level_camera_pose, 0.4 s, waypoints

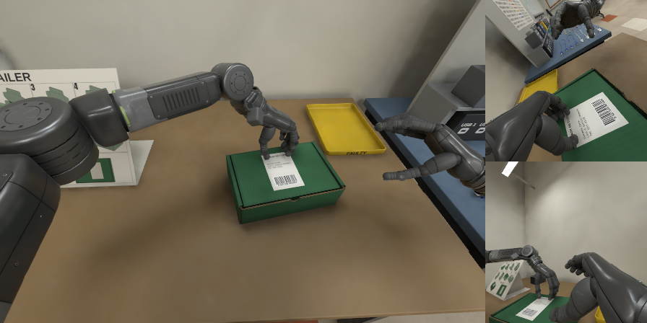R 282 291 304, -90 38 20, -11 -65 75, 83, tips 15 -2 124, 21 96 125, 4 95 126, -13 97 122, -27 96 107. L 89 388 399, 4 100 -8, -97 2 -26, 40, tips 16 -18 124, 21 -74 126, 4 -74 125, -12 -75 122, -28 -75 109. Base. Head 0 37. Camera 1263, 0 73 69, 100 0 0
R570573326410538520489435575083t500500500i500500500m500500500r500500500l500500500 L522597350504600492403502474040t500500500i500500500m500500500r500500500l500500500 B500500500 E500500

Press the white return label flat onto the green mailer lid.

R571573326410538520489435575083i500499500l499501500 L522596350504600492403502474007t501476494i500514497m500507498r500502500
